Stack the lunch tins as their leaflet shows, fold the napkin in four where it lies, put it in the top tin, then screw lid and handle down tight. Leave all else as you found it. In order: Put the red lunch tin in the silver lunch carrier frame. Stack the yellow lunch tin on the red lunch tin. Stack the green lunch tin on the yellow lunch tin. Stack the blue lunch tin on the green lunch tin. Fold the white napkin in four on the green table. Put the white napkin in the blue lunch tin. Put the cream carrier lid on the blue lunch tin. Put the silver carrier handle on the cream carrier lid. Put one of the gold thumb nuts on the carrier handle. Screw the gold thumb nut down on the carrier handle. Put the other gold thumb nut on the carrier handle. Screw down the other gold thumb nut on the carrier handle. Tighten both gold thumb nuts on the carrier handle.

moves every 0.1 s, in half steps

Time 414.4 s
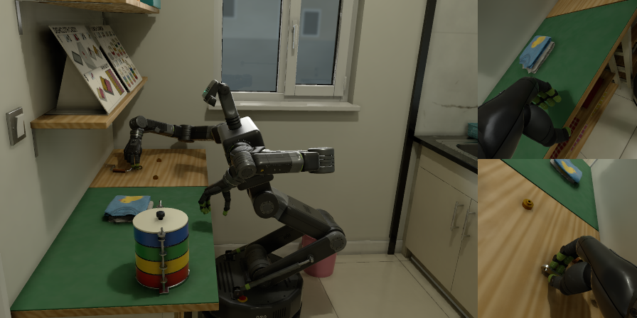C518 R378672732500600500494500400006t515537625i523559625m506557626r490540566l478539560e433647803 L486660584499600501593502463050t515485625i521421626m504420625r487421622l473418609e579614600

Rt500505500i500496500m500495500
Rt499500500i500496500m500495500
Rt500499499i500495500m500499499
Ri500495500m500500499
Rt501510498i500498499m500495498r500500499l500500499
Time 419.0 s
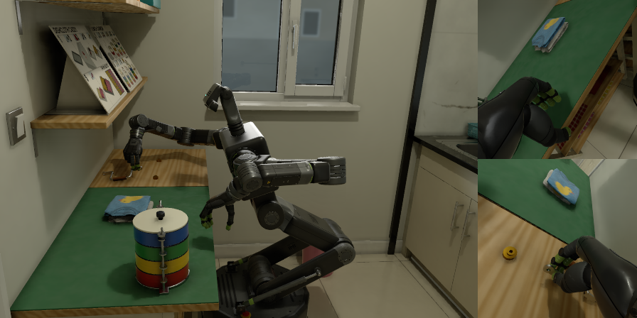C518 R385664704500600500494500400000t511542623i524553625m506555626r490543556l478541551e436644776 L489660557499600501593502463050t515485625i521421626m504420625r487421622l473418609e582614572

R506496497498502500500
R513492492496506502500t510529486i497488494m498476484
R522486487492510503500
R528482481488514503500
R537484478486516502500
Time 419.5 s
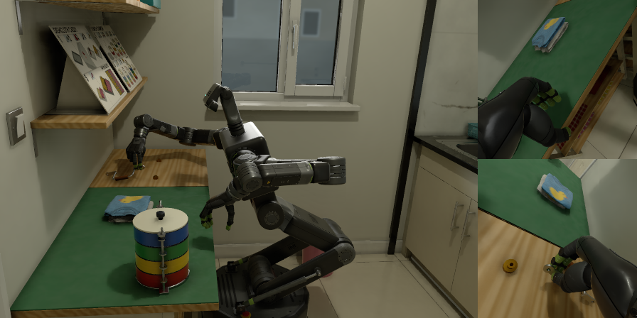C518 R390661700499600494486494401000t511542624i525553625m507554626r490543556l478541551e438644779 L489660557499600501593502463050t515485625i521421626m504420625r487421622l473418609e582614572

R540484473484518502500t511529485i496489495
R540486471483518504500
R536488468485520504500
R537488464485520506500t511529486i497487494m497475483
R537490460485520506500
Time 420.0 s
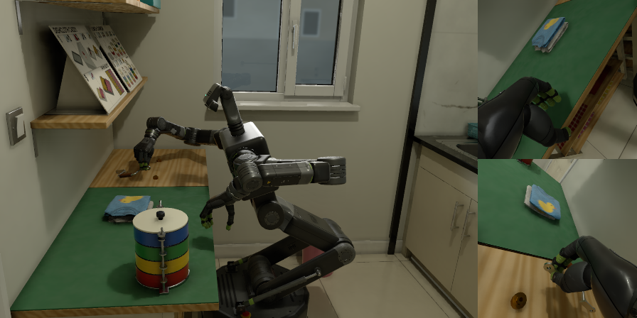C518 R399659691492598481470480407000t514542624i522555625m507554626r490543556l478541551e444646784 L489660557499600501593502463050t515485625i521421626m504420625r487421622l473418609e582614572

R539494460485520506500
R537498460485520504500i498484494
R537498460485520504500t505530485i498484493m498480486
R535498462487520507500t499530484i498483492m498485489
R531498463487518507500t494530485i498483492m499490493
